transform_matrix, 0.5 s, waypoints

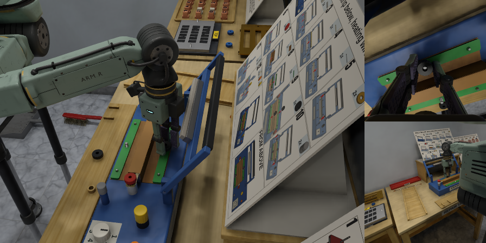R 647 -228 87, 0 -1 -100, -40 -91 1, 25. Base. Camera 793 -822 660, -13 76 -64, 99 14 -4
matrix: 0.914 -0.405 -0.001 0.647 -0.405 -0.914 -0.006 -0.228 0.001 0.006 -1.000 0.087; gripper: 0.025
base: 0.000 0.000 0.000

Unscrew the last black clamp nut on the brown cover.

matrix: 0.980 0.200 0.000 0.647 0.200 -0.980 -0.001 -0.227 -0.001 0.000 -1.000 0.088; gripper: 0.000
